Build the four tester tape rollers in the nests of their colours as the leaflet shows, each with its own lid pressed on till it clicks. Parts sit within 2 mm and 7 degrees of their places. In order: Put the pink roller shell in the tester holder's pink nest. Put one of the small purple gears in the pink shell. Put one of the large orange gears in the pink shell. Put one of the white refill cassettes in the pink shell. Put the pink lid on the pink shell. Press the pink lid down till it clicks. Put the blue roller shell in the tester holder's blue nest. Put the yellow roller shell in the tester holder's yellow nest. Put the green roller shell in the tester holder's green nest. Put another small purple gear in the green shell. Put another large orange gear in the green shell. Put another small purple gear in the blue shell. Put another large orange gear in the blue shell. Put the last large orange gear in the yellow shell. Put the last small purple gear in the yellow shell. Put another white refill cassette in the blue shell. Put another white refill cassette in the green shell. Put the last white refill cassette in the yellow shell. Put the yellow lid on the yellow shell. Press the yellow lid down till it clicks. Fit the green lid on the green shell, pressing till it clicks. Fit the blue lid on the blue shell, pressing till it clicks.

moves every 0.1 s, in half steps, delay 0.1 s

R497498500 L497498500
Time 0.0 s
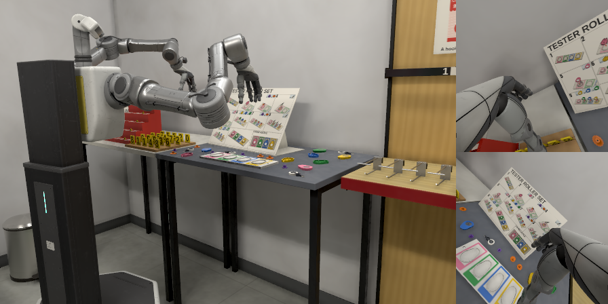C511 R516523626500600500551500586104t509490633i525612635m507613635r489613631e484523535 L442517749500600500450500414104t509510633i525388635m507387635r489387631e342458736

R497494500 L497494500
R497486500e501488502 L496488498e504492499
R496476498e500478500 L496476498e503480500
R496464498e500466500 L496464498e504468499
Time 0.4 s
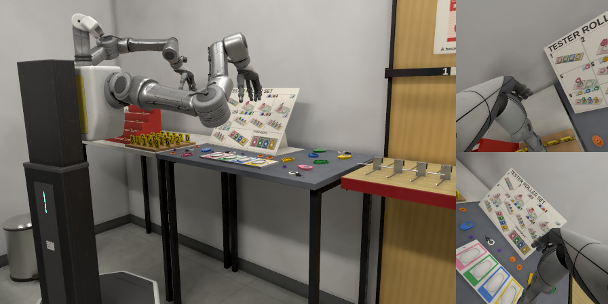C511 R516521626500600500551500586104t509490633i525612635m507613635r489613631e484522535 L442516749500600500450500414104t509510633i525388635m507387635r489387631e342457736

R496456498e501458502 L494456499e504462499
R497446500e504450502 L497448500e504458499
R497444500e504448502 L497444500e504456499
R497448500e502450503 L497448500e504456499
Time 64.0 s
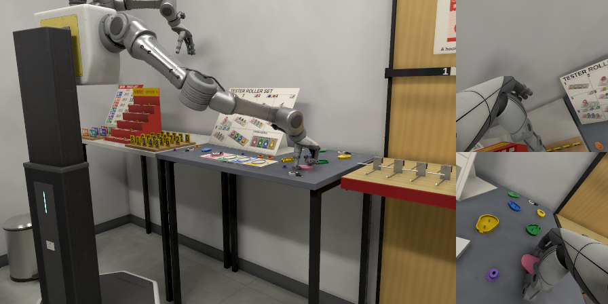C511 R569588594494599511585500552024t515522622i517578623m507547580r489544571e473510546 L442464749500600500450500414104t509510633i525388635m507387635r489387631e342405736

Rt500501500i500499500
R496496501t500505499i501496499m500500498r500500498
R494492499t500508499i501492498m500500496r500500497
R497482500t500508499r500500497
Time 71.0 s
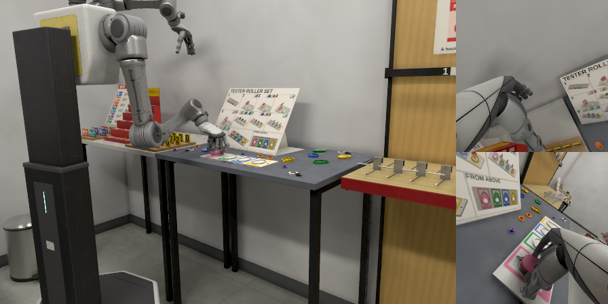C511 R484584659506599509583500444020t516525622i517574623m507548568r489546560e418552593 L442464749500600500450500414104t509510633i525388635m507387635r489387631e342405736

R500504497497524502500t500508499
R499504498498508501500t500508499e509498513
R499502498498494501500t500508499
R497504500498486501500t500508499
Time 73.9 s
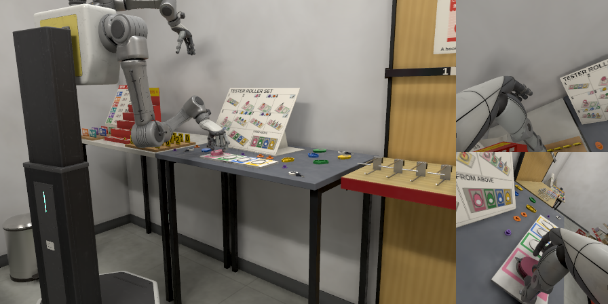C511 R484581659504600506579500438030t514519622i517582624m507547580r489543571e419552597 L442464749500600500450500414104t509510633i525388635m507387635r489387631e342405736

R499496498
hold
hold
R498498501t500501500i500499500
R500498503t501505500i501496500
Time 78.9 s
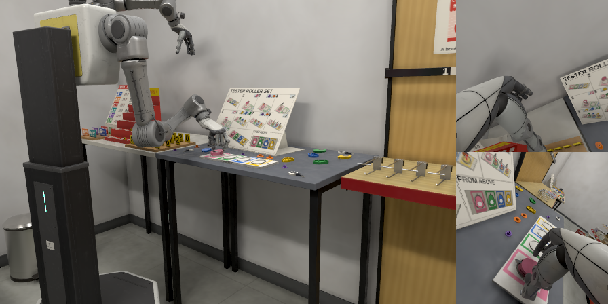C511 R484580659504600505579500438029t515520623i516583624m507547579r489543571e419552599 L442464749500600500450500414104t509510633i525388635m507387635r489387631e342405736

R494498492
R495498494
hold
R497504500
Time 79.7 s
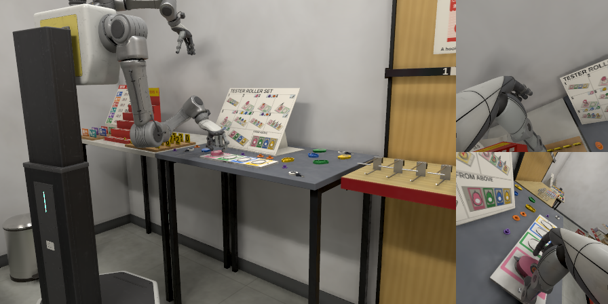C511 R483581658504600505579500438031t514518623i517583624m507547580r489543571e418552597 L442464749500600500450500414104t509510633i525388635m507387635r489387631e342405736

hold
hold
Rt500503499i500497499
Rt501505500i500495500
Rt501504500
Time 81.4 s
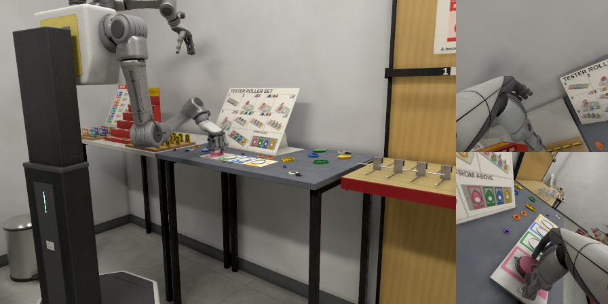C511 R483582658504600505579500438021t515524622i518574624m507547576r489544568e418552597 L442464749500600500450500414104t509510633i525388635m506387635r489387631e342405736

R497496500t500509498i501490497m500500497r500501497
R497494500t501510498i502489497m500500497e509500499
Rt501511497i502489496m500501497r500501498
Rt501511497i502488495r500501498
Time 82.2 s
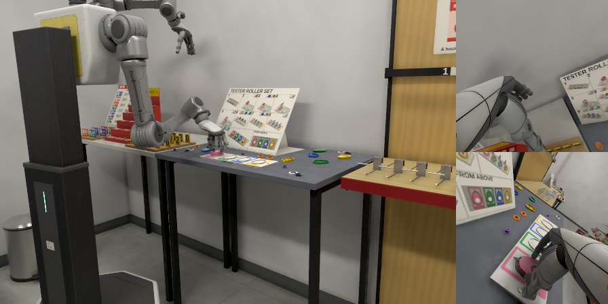C511 R483581658504600505579500438021t515524623i518574624m507548569r489546562e419552597 L442464749500600500450500414104t509510633i525388635m507387635r489387631e342405736

Rt501514496m500501499
R499496498t501513496
R499494498t501513496
R499492498t501513496r500500499
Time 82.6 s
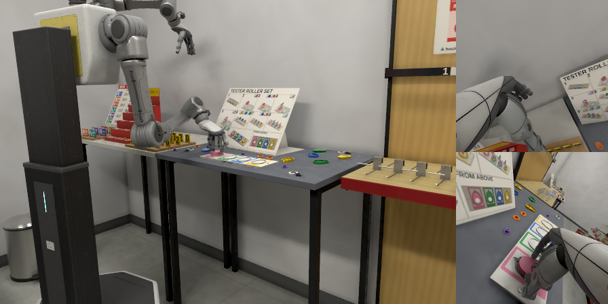C511 R483581658504600505579500438021t515524623i518574624m507549568r489546561e419552597 L442464749500600500450500414104t509510633i525388635m507387635r489387631e342405736

Rt501513496
Rt501513496
Rt501513497
R497498500t501513497
Rt501513497
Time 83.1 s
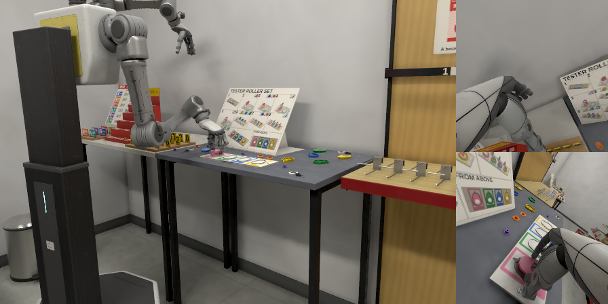C511 R484581658504600505579500438021t515524622i518574624m507549568r489546560e419552597 L442464749500600500450500414104t509510633i525388635m507387635r489387631e342405736

Rt501514496
Rt501514496
R499494498t501514496
R499492498t501514496
R499492498t501513496
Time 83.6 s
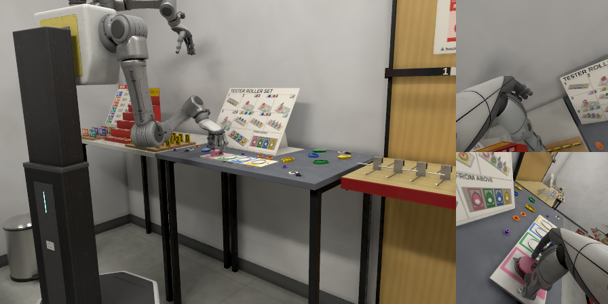C511 R483580658504600505579500438021t515524622i518574624m507549568r489546560e419552597 L442464749500600500450500414104t509510633i525388635m507387635r489387631e342405736

Rt501513496
R497496500t501513497
Rt501514497
Rt501514497
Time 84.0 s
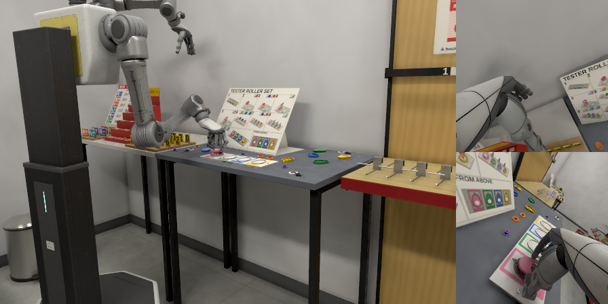C511 R483580658504600505579500438021t515524622i518574624m507549568r489546560e419552597 L442464749500600500450500414104t509510633i525388635m507387635r489387631e342405736

Rt501514496
Rt501514496
Rt501514496
R499500498t501514496
R499502498t501514496
R498504497t501514496
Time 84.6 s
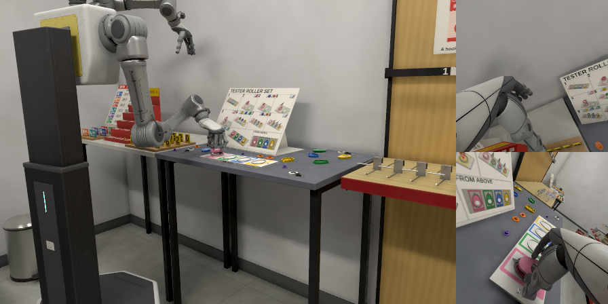C511 R483580658504600505579500438021t515524622i518574624m507549568r489546560e419552597 L442464749500600500450500414104t509510633i525388635m507387635r489387631e342405736

R498506497t501514496
R499506498t501514496
R499506498t501514496
R497506500t501514497
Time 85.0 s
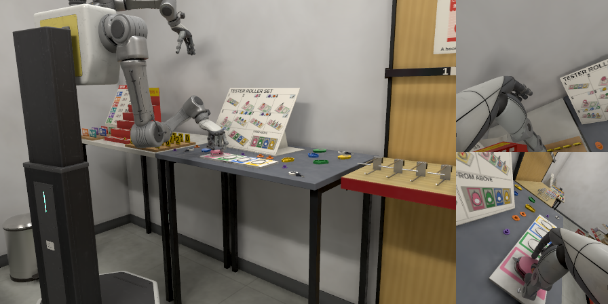C511 R483581658504600505579500438021t515524622i518574624m507549568r489546560e418552597 L442464749500600500450500414104t509510633i525388635m507387635r489387631e342405736

R497504500t501514497
R497502500500496500500t501514496
R497502500500490500500t501514496
R497502500500488500500t501514496
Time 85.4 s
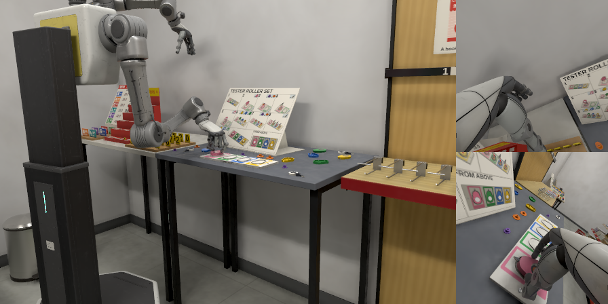C511 R483582658504600505579500439021t515524622i518574624m507549568r489546560e418552596 L442464749500600500450500414104t509510633i525388635m507387635r489387631e342405736

Rt501514497
R497500500500504500500t501513497
R497500500500518500500t501513497
R497500500500522500500t501514496
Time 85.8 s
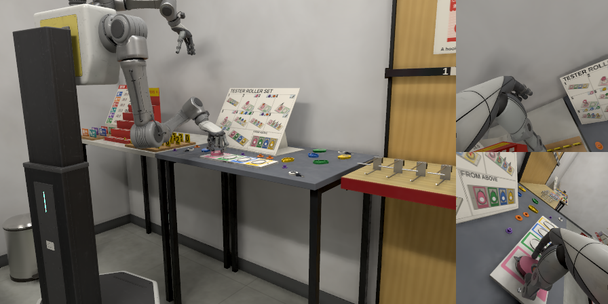C511 R484582658504600505581499442021t515524623i517574624m507549568r489546560e418552595 L442464749500600500450500414104t509510633i525388635m507387635r489387631e342405736

R499500498500514500500t501514496
R496500498500502500500t501514496
R497500500501492502500t501514496
R497500500501488502500t501513496
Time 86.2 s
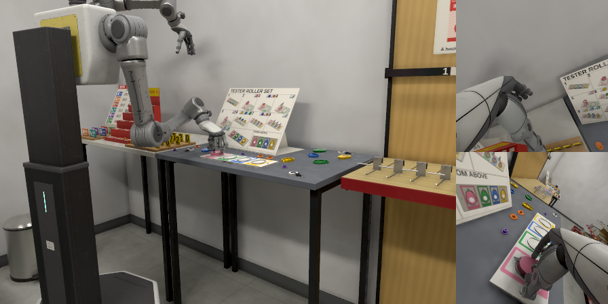C511 R484582658505600505575499434021t515524622i518574624m507549568r489546560e417552599 L442464749500600500450500414104t509510633i525388635m507387635r489387631e342405736

R497502500t501514497
R497504500t500514497
Rt500514497
R497506500t501514497
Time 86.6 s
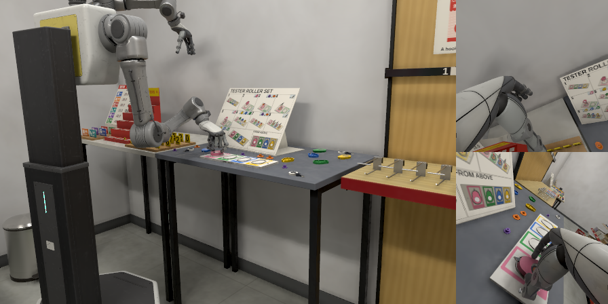C511 R484582658504600505579500438021t515524623i518574624m507549568r489546560e418552597 L442464749500600500450500414104t509510633i525388635m507387635r489387631e342405736

Rt501514497
Rt500514497
Rt500514497
Rt500514497
Rt500514497
Rt500514497
R497504500t500514497
R497500500t500514497
R497496500t500514497
R497492500t500514496
Rt500513496
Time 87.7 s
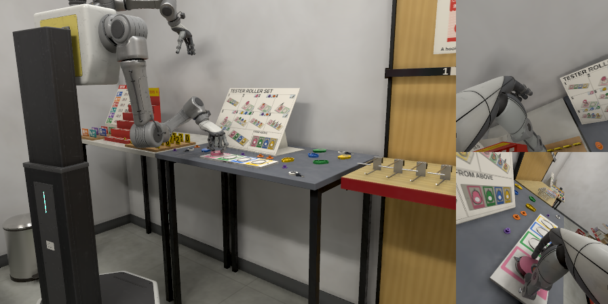C511 R484582658504600505579500438021t515524623i518574624m507549568r489546560e418552597 L442464749500600500450500414104t509510633i525388635m507387635r489387631e342405736

R496494498t500513496
Rt500513496e509498499
Rt500513496
Rt500513496
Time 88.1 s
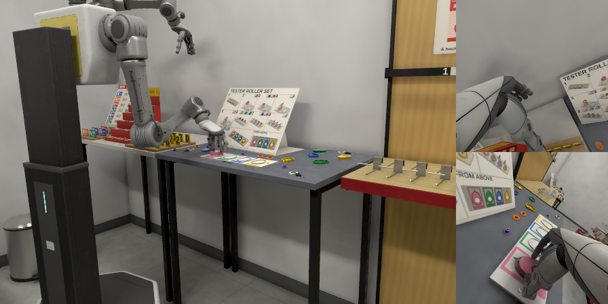C511 R483581658504600505579500438021t515524623i518574624m507549568r489546560e418552597 L442464749500600500450500414104t509510633i525388635m507387635r489387631e342405736

Rt500513496
Rt500513496
Rt500513496
R499502498t500514496
R499504498t500514497
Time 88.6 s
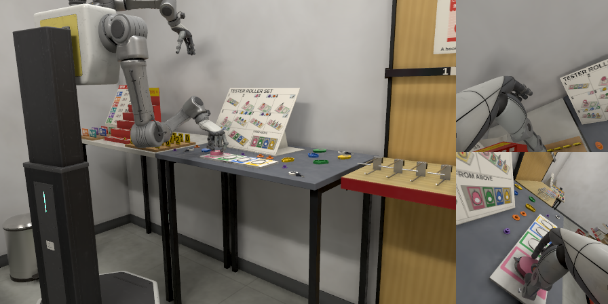C511 R483581658504600505579500438021t515524622i518574624m507549568r489546560e418552597 L442464749500600500450500414104t509510633i525388635m507387635r489387631e342405736

R499504498t500513497
R497504500t500513497
Rt500513497
Rt500513497
Rt500513497
Rt500513497
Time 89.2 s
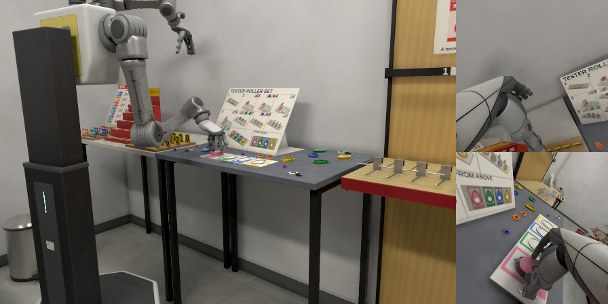C511 R484582658504600505579500438021t515524622i518574624m507549568r489546560e418552597 L442464749500600500450500414104t509510633i525388635m507387635r489387631e342405736

Rt500510498i502488496
Rt500504499i501495498
Rt500499500i500501500
hold
Rt500498500
Ri500502500
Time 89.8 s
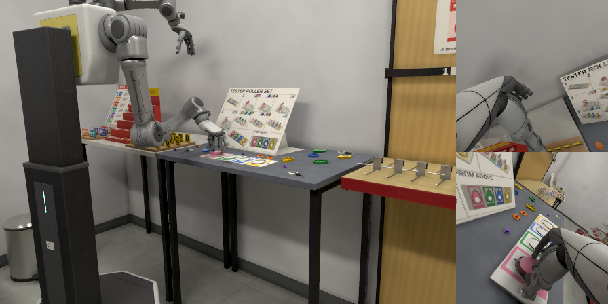C511 R484582658504600505579500438022t515524622i518575624m507549568r489546560e418552597 L442464749500600500450500414104t509510633i525388635m507387635r489387631e342405736

Rt499497500i499503500
Rt499494502i499509500m500499503r500499503
Rt499495501i498509500m500498507r500498506
Rt500498500i499505500m500498508r500497507
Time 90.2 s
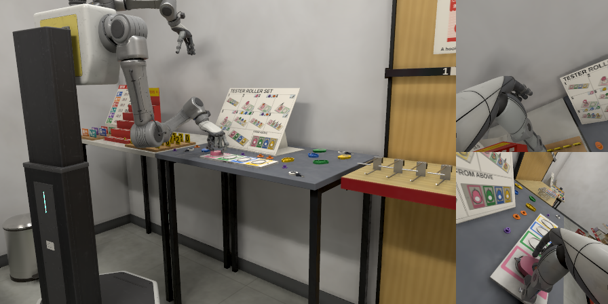C511 R483582658504600505579500438029t514519623i517581624m507548570r489546562e418552597 L442464749500600500450500414104t509510633i525388635m507387635r489387631e342405736

Rm500500507r500498507
Ri500499500m500500505r500499505
Ri500499500
R499496498m500500502r500500502
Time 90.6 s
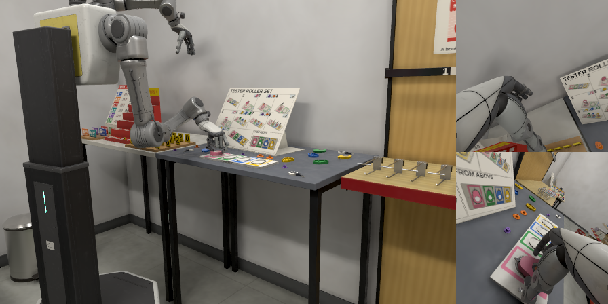C511 R483582658504600505579500438030t514519623i516584624m507547579r489543570e418552597 L442464749500600500450500414104t509510633i525388635m507387635r489387631e342405736

R499494498
R499490498
R496486498
R494480495
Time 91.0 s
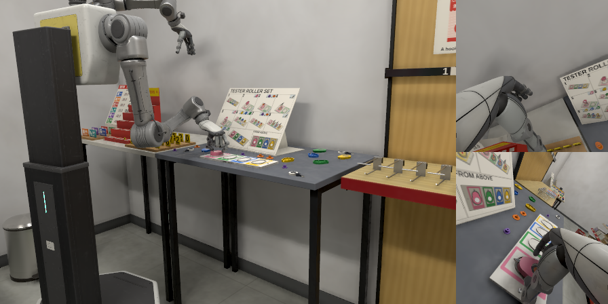C511 R484581658504600505579500438030t514518623i516583624m507547580r489543571e418552597 L442464749500600500450500414104t509510633i525388635m507387635r489387631e342405736

R490476490
R489478488
R490482490
R495490494
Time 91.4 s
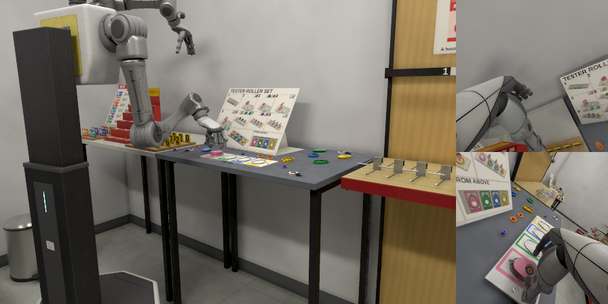C511 R482577656504600506579500438030t514518623i516583624m507547580r489543571e418552596 L442464749500600500450500414104t509510633i525388635m507387635r489387631e342405736

R498494497
hold
hold
hold
R500504503503492498500
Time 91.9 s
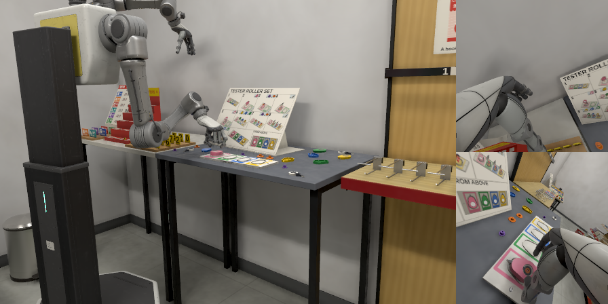C511 R482576655504600505579500438030t514518623i516583624m507547580r489543571e417552596 L442464749500600500450500414104t509510633i525388635m507387635r489387631e342405736

R500512507506484495500
R503518508
R502518506503496498500
R501516504
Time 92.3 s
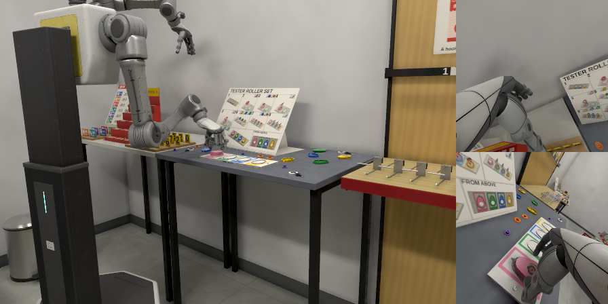C511 R483579657505600508583500444030t514518623i516583624m507547580r489543571e417552593 L442464749500600500450500414104t509510633i525388635m507387635r489387631e342405736

R500512503
R497508500
hold
hold
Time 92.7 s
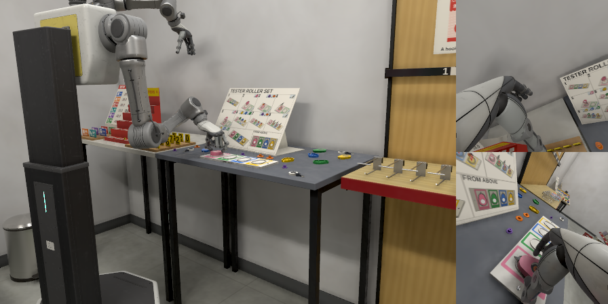C511 R483582658506599509583500444030t514518623i516583624m507547580r489543571e417552593 L442464749500600500450500414104t509510633i525388635m507387635r489387631e342405736

R499498498
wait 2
Rt501503500i501496500
Rt501505500i501495500
hold
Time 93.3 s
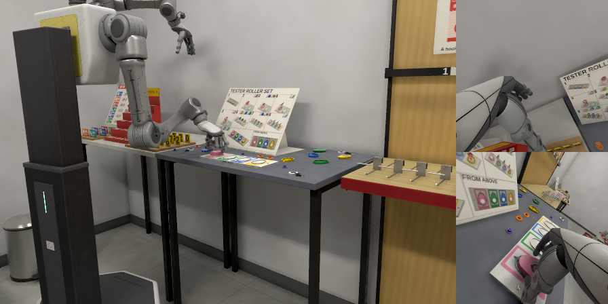C511 R483582658506599509583500444030t514519623i516582624m507547580r489543571e417552592 L442464749500600500450500414104t509510633i525388635m507387635r489387631e342405736

Ri500495500
Ri500495500
Ri500495500
Rt501503500i500501500
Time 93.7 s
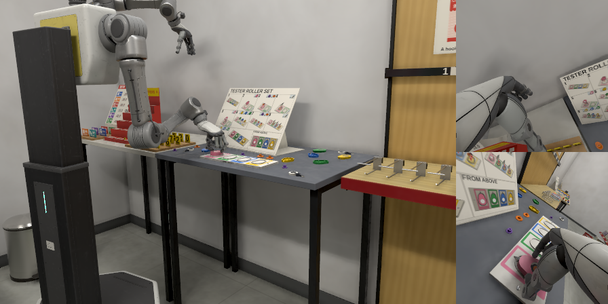C511 R483582657506599509583500444022t515523623i517576624m507547580r489543571e417552592 L442464749500600500450500414104t509510633i525388635m507387635r489387631e342405736

Rt501505500
Rt500501499i500498499
Rt500503499i501492498m500500499r500501499
Rt500503499i501491498m500500496r500500497
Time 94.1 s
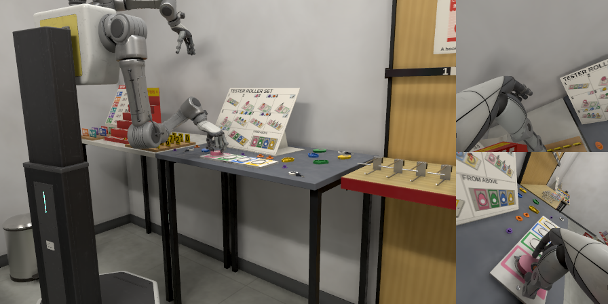C511 R483582658506599509583500444021t515525622i517577624m507547580r489543571e417552592 L442464749500600500450500414104t509510633i525388635m507387635r489387631e342405736

Rt500504499i501493498r500500497
Rt500505499i501493498m500500497r500500497
Rt500506499i501493498m500500497r500500497
R497498500t500507499i501492498m500500497r500500497
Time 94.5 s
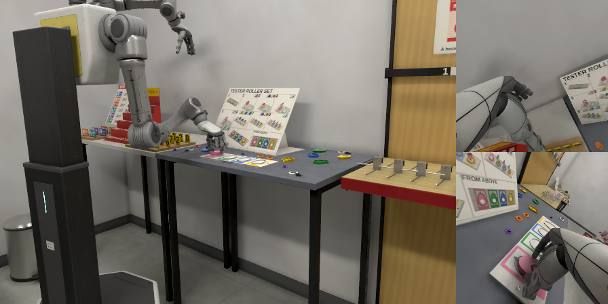C511 R483582657506599509583500444021t515524622i517575624m507547576r489543568e417552592 L442464749500600500450500414104t509510633i525388635m507387635r489387631e342405736

R498496501500502500500t500508498i501491497m500500497r500501497
R500496500500508500500t500508498i501490497m500500497
R500496500500512500500t501510498i502489497r500501498e506500518
R500498500499514498500t501511497i502488496m500501498r500501498
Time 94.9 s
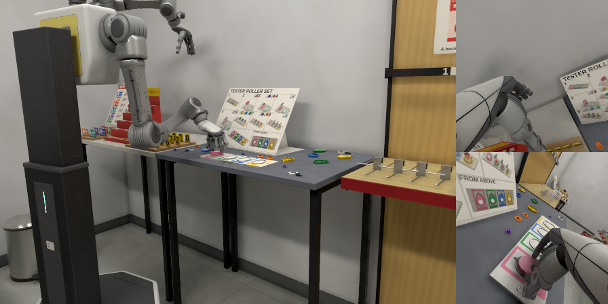C511 R483582658506599509581500441021t515524622i517575624m507547572r489544564e417552594 L442464749500600500450500414104t509510633i525388635m507387635r489387631e342405736

R500500497499512498500t501512497i502487496
Rt501513497i502487495m500501498r500501498
R499500498t501514497i502486495
R499502498t501514497m500500498
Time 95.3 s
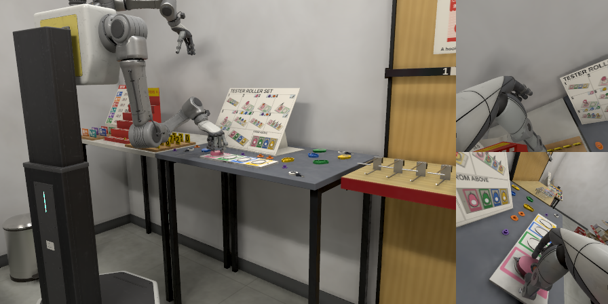C511 R483582658507599508577500436021t515524622i517575624m507548570r489546562e417552596 L442464749500600500450500414104t509510633i525388635m507387635r489387631e342405736

R499504498t501514497r500501499
R499506498t501514496
R497506500t501514496
Rt501514496
Rt501514497
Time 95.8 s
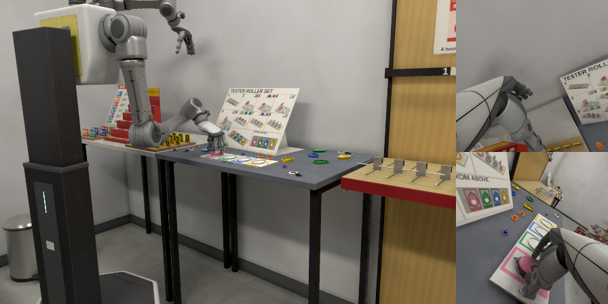C511 R483582658507599508577499436021t515525622i517575624m507548568r489547561e417552596 L442464749500600500450500414104t509510633i525388635m507387635r489387631e342405736

Rt501514497
Rt501514497
Rt501514497
Rt501514497
Rt500507499i501493498
R499502498t500500499i500499500
R499500498t500499500i500501500
Rt500499500
R497498500t500499500i500502500
R497496500t500498500i500502500
R496492498t499495500i499506500m500500501r500500501
